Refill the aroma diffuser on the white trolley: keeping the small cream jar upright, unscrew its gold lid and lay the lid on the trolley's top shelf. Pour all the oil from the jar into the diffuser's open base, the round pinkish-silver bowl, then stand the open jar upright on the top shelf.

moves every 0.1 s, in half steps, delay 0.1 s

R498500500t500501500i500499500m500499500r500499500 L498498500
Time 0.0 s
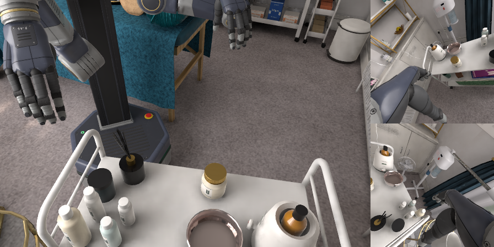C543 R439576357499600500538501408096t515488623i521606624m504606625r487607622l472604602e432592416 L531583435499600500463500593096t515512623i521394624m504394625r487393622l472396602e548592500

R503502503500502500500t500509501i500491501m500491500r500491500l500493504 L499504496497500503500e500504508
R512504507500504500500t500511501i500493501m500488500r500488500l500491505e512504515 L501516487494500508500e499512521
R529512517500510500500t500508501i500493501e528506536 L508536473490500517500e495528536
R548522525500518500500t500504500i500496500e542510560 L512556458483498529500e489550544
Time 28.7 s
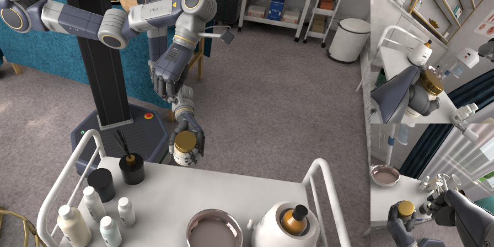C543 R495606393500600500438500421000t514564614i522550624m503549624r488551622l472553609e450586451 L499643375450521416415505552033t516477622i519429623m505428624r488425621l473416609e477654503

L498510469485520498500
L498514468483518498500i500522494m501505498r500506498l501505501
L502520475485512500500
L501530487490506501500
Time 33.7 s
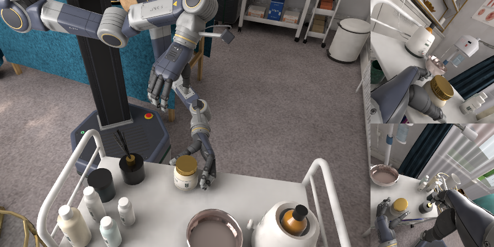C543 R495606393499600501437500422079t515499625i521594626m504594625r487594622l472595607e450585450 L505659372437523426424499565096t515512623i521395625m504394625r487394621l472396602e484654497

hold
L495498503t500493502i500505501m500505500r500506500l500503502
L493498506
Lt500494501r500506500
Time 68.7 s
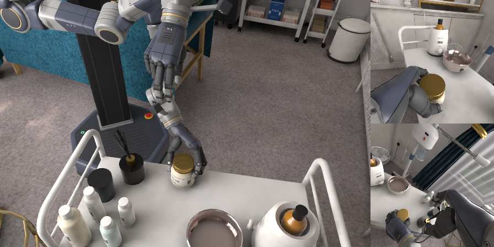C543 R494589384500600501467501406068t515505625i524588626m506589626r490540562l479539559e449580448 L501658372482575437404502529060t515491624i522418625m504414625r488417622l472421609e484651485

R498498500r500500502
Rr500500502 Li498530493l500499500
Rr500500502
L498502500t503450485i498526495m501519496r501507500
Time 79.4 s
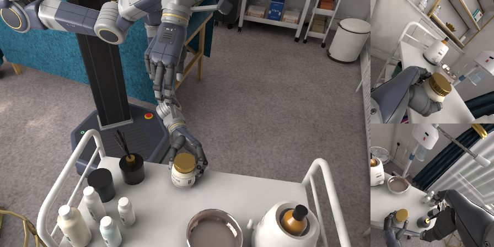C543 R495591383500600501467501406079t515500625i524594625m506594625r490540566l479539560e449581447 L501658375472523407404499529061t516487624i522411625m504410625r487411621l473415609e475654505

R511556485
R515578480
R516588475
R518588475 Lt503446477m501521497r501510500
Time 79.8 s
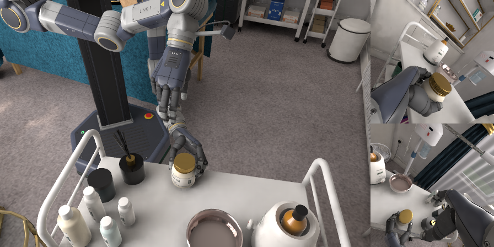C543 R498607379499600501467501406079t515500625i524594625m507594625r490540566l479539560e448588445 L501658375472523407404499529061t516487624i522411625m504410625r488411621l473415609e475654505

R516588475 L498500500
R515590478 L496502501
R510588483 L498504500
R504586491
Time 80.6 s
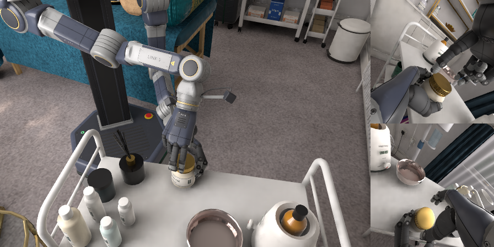C543 R502642373500600501466501406079t515500625i524594625m507594625r490540566l479539560e445597441 L501658375472523407404500529062t516487624i522411625m504410625r488411622l473415609e475655506

R498528500
R498516500
R498504500
hold
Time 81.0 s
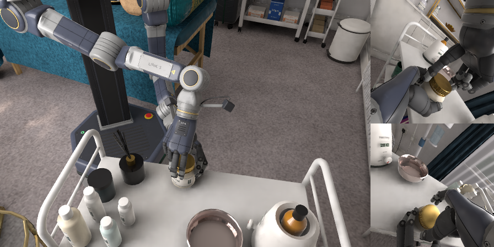C543 R502648373500600501467501406079t515500625i524594625m507594625r490540566l479539560e444599440 L501658375472523407404500529062t516487624i522411625m504410625r488411622l473415609e475655506

Lt502446478
hold
Rt500502499i500495500m500495500
Rt500510499i500487500m500488500
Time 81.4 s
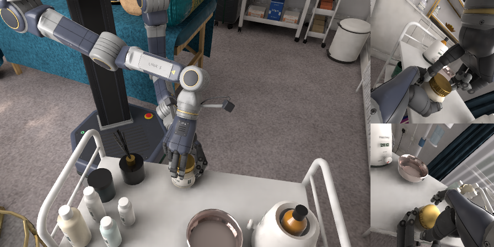C543 R502648373500600501467501406078t515500625i524594625m507594625r490540566l479539560e444599440 L501658375472523407404500529062t516487624i522411625m504410625r488411622l473415609e475655506

Rt500510499i500487500m500488500
Rt500512500i500487500m500488500
Rt500512500i500495500m500489500
Rt500501500i499500500m499500500
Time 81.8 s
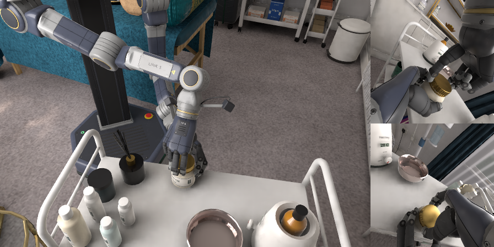C543 R502648373500600501467501406055t515510624i524579625m507581625r490540566l479539560e444599440 L501658375472523407404500529062t516487624i522411625m504410625r488411622l473415609e475655506

Rt501522498i499490499m499491498r500500499l500500499
Rt503543488i498479496m499481494r500500497l500500497
Rt506557477i498470492m500472490l501500497
R496500501r500500497
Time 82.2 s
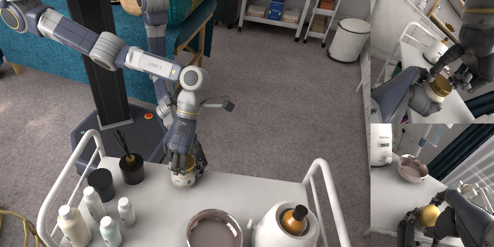C543 R502648373500600501467501406052t515513624i524579625m506581625r490540564l479539558e444599440 L501658375471523407404500529062t515487624i522411625m504410625r488411622l473415609e475655506

Rt506556476i497468491m499469489r500500497l501501498
Rl500500498
Rt505555477i496469491m499470489r500500497l500500498
Rt504549481i496473493m500473491r500500497l500500498
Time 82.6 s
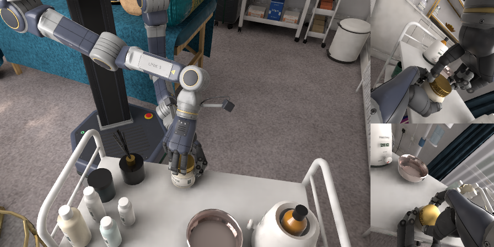C543 R502648373500600501467501406051t516513625i525578625m506580625r490540560l479539555e444599440 L501658375471523407404500529062t515487624i523411625m504410625r488411622l473415609e475655506

R498500500500494500500t503543487i497478495m500478494l500501498
R498500500500488500500t502538490i497480496m500481495r500501497l500501498
R498500500498482500500t502535491i498481496m500482495l500501498
R498500500498478500500t500534492i498482497
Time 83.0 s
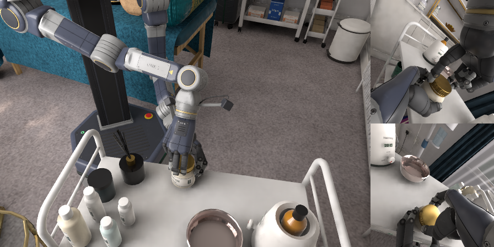C543 R502648373500600501474501403052t518512625i524578625m506579625r491541557l479541552e444604443 L501658375472523407404500529061t515487624i522411625m504410625r488411622l473415609e475655505

R498500500500478500500m500483496r499501499l500501499
R500500500500476500500t497543487i498478495m500480494
R500500500500478500500t496550482i498474493m500477492r499502499 L498504500
R500500502500480500500t495554479i498471492m501476491
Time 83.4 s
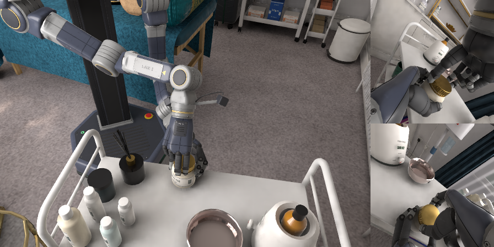C543 R502648373499600501489501401051t524512624i523578625m504577625r490542556l478541551e443609446 L501658374473523407404500528061t515487624i522411625m504410625r488411622l473415609e475655505

R500500502498480500500t494556477i498470492m501475491
R500500502498482500500t492555477i499470492
Rt489554478i499471492m501476492 Li497535494m501521497r502510500
Rt487551481i500472493m502478493
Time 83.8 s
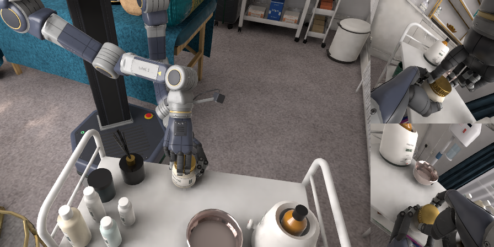C543 R502648373499600500498500400050t527513624i522578625m504577625r490543556l478542551e442612448 L502658375473523407404500527061t516487624i522411625m504410625r488412622l473415609e475655505

Rt485548483i500474494m502480494
Rt483545485i500476495m502482494
R498500499502492500500t480540488i499479496m502484496
R498500499502488500500t480538489i499480496m502485496
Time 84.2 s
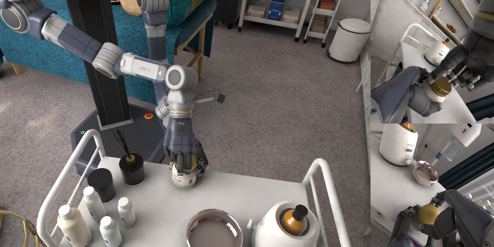C543 R502648373499600500498500400050t525513624i524578625m504577625r490543556l478542551e442612448 L502658375474524406404500527061t516487624i521411625m504410625r488412622l473415609e475655505

R498500500500484500500t480537489i499481496
R498500500500480500500t480537490i500482497m503486496
R498500500500480500500t482541487i499479496m502484495 Lt501445477
Rt484547484i499476495m502481494
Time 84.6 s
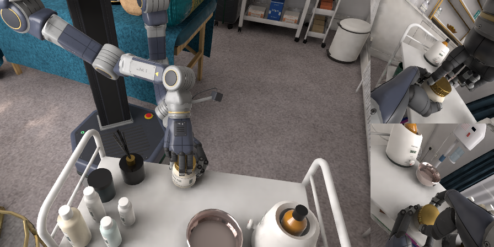C543 R502648373499600500506500400052t523511625i524579625m505577625r490543556l478542551e441613449 L502658375474524406404500526061t516487624i521411625m503410625r488412622l473415609e475655505

R498500500500490500500t486552481i498474494m501479493
Rt488555478i498472493m501477492
hold
Rt487553479i498473493
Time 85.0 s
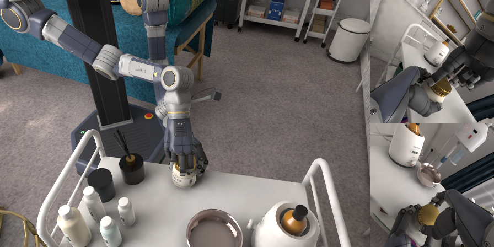C543 R502648373499600500508500400051t524512624i524579625m506577625r490543556l478542551e441614449 L502658375474524406404500526061t516487624i521411625m503410625r488412622l473415609e475655505

R498500499500488500500t486552480m501478492
R498500499500482500500t485549482i499475494m501480493
R498500500500478500500t484547484i499477495m502481494
R498500500500480500500t483544486i499478496m502482495
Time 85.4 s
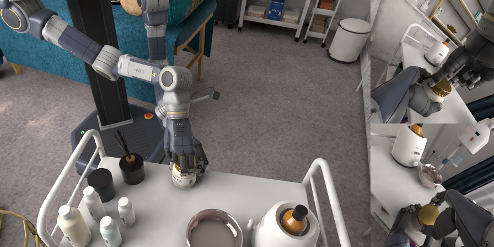C543 R502648373499600500515500401052t522512625i525579625m506578625r490543556l478542551e440616450 L502658375474524406404500526061t516487624i521411625m503410625r488412622l473415609e475655505

R498500499500486500500t484542487i498480496m502483495
Rt487537489i498483497m500483496
Rt500529494i497489498m498485496 Li499534494m502520497r501509499
Rt507526496i496490498m497486497
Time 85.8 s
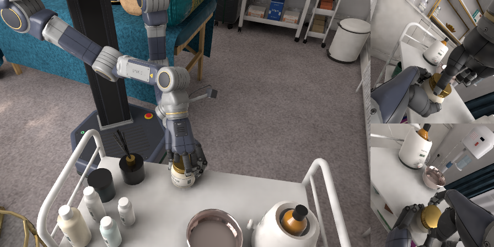C543 R503648374499600500521500402050t499514622i527575625m510582626r490543556l478542551e440616450 L501658374472523407404500529061t513487624i521412625m504410625r489411622l473415609e475655505

R493500496500496500500t510523498i496492499m497485497 L501506504500500502500
R493500496500492500500t512530495i496489498m497482496
R493500498500486500500t513542489i496483496m497478493e499502504
R495500497502482500500t513554480i496476493m497473490
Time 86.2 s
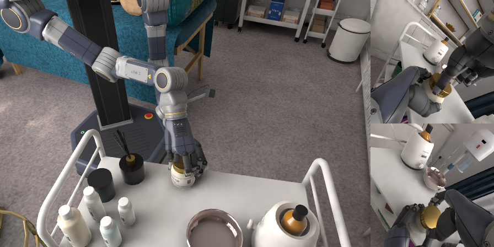C543 R503648374499600500528500404052t507511624i526576625m508580625r490543556l478542551e440617451 L501658374472523407404499529061t513487624i522412625m505410625r489411621l473415609e475655505

R495500497502478500500t513559476i496473492m498470489
R495498497500476500500t512559475
R495498497500476500500t512558476
R497498497500484500500t512554479i495476493m497474491
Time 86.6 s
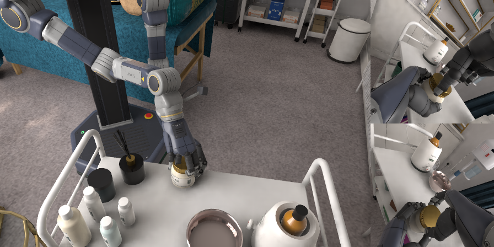C543 R502648374499600500544501410051t509512624i527576625m509580625r490543556l478542551e439619451 L501658374472523407404499529061t513487624i522412625m505410625r489411621l473415609e475654505

Rt512547485i495479495m497478493 Lt505445477i497534494r500510500
Rt511540489i496483496m498482495
Rt509532494i497487498m500485497r500501498l500501498
R497500497t506523497i498490499m500490498
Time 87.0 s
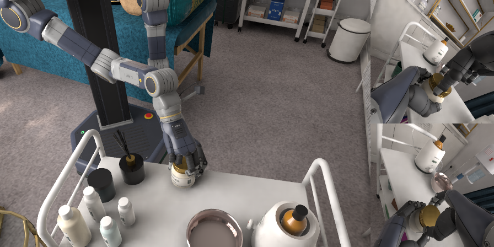C543 R502648373499600500546501411052t515511624i525577625m507579625r490543555l478542551e439619451 L501658374472523407404500529061t514487624i522412625m504410625r489411622l473415609e475654505

R498500499500494498500t505527495i497488498m500488497r500501499l500501499 L499506502
R498500499500486500500t504534492i497484497m500485496l500500501
R498500499500480500500t504546486i497478495m499479494r500500501
R500498500500478500500t504557477i497471492m499474491
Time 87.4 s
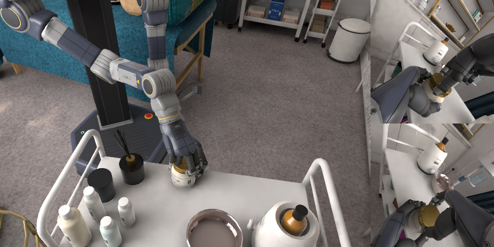C543 R502648373499600500555501416052t519511624i524578626m507578625r490544555l478543550e438619450 L501658374472523407404500529061t514487624i522412625m504410625r489411622l473415609e475654505

R500498500500478500500t504559475i497470491m499473490
R500498498500478498500t504560474i496468491m499471490 Lt506446477
R498498499500478498500t503559475i496469491m499472490
R498498499500478500500t502555478i497472492m500474491
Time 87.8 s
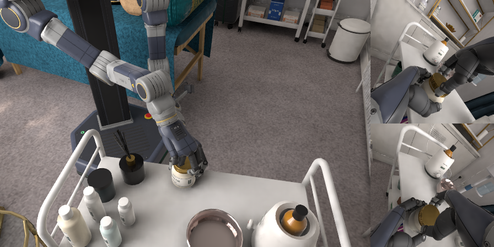C543 R502648373499600500568501427051t520512625i523578626m505578625r490543555l478542551e437620449 L501658374472523407404500529061t514487624i522412625m504410625r489411622l473415609e475654505

R498498499500478500500t500548484i498475494m501478493r500501499l500500499
R498498499500478500500t498540489i498480496m501482495
Rt497532493i498484497m500486496
R500500498500496498500t497530494i498485497m500487497l501500500
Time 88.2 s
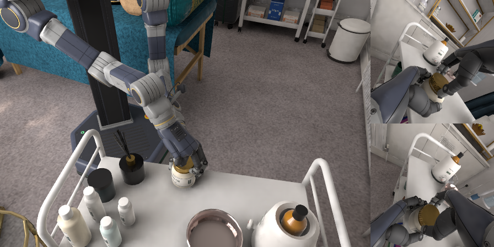C543 R502648373499600500578501437052t519511625i525578626m507578625r490544555l477543550e437620447 L501658374472523407404500529061t515487624i522412625m504410625r489411622l473415609e475654505

Rt497529495r500499501
R498498499t498536492i498483497m500485496l501499501
Rt499532494i498485498m500487497
Rt500511499i499495499m500495499r500501500l499500500
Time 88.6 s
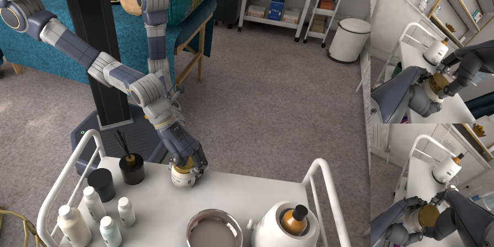C543 R502648373499600500578501438052t517510624i525577625m507578625r490543555l478542550e437620447 L501658374472523407404500529061t515487624i522412625m504410625r489411622l473415609e475654505

Rt501499500i500501500m500501500r500501499l500501499
Rt501498500i500502500m500502500
Rt500497500i500504500m500503500
Rt500497500i500504500m500504500
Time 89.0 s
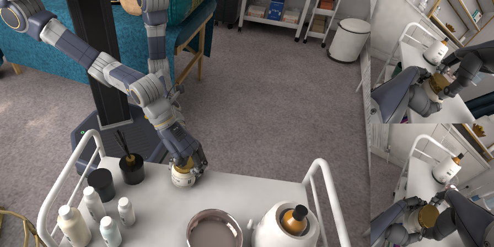C543 R502648373499600500578501438057t518507624i525579626m507580626r490544555l478543550e437620447 L501658374472523407404500529061t515487624i522412625m504410625r489411622l473415609e475654505

Rt498491500i499511500m500511500r500498504l500499501
Rt498491500i499512500m499512500r500496505l501497505
Rt498495500r500498505l501498505
Rr500498504l501498507
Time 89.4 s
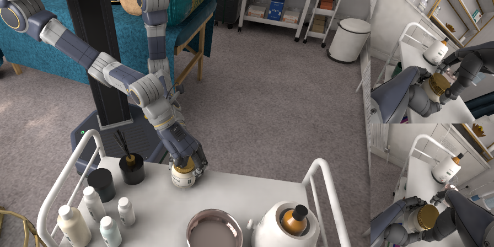C543 R502648373499600500578500438079t516498624i524592626m506593626r490541559l478540553e437620447 L501658374472523407404500529061t515487624i522412625m504410625r489411622l473415609e475654505

Rt499502500r500500506
R498492500l500499504
R498480500
R500462502r500500502l500500502e514480498
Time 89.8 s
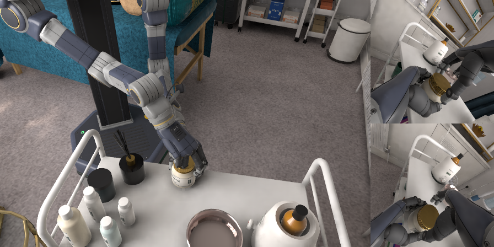C543 R502646373499600500578500438078t515500624i524593626m506594626r490541565l478539559e437619447 L501658374472523407404500529061t515487624i522412625m504410625r489411622l473415609e475654505

R499448504500504500500 L499504502
R497436513500518500500 L499500502t506446477
R493430522500536500500 L499494502
R492432533500554500500 L497482503
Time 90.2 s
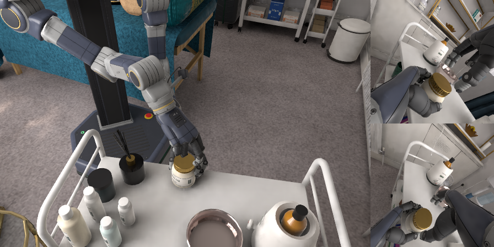C543 R502633375500600500568500427078t515500624i524593626m506594626r490540566l478539560e441615450 L501658375472524407404500529061t515487624i521412625m504410625r488412622l473415609e475655505

R489442540500564502500 L497468503
R490454542500568502500 L496454509
R491468537500570500500 L493450522
R492480533498570500500 L486458543
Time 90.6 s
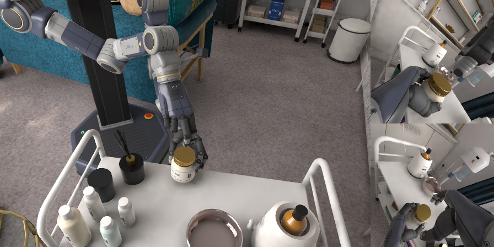C543 R500622384500600501523500403078t515500624i524593626m506594626r490540566l478539560e444611456 L501650377472523407404499529061t516487624i521412625m504410625r488412622l473415609e474655507

R491490531500570502500 L482466560500500498500
R491494529500566502500 L485472562
R492494527500560500500e515458500 L487476553
R495496520500544500500 L489484538498500499500
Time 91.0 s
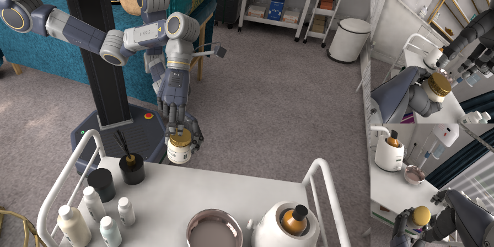C543 R498621390500600500473500404078t515500624i524593626m506594626r490540566l478539560e447603457 L498644390472524407404500528061t516487624i521412625m504410625r488412622l473415609e468653518

R495498514500526500500 L491490523
R495498505500512500500 L495494512
hold
hold
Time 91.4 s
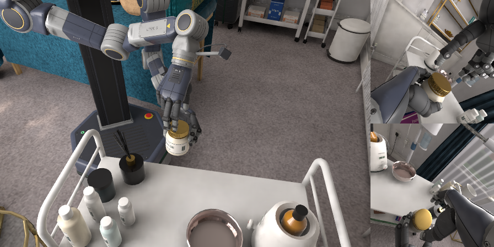C543 R498620392500600500461500408078t515500624i524593626m506594626r490540566l478539560e448600457 L497643393473523407404500528061t516487624i521412625m504410625r488412622l473415609e467652521

hold
hold
R498508500 L500498498501500498500
R498518500 L500498498503500495500t504446477
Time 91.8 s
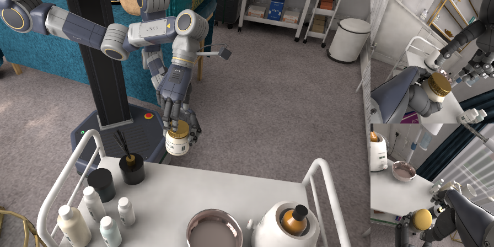C543 R498621392500600500462500408078t515500624i524593626m506594626r490540566l478539560e448600457 L497643393473523407404500528061t516487624i521412625m504410625r488412622l473415609e467652521

R498528500 L501498498502500493500
R499536502 L501496498500500494500
R499536502
R499530502
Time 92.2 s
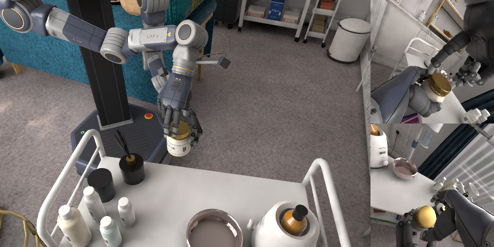C543 R498629392500600500462500408078t515500624i524593626m506594626r490540566l478539560e447605457 L497643392474526407404504528061t516487624i521412625m504410625r488412622l473415609e467653520

R497520503
R496512501
R498504500
hold
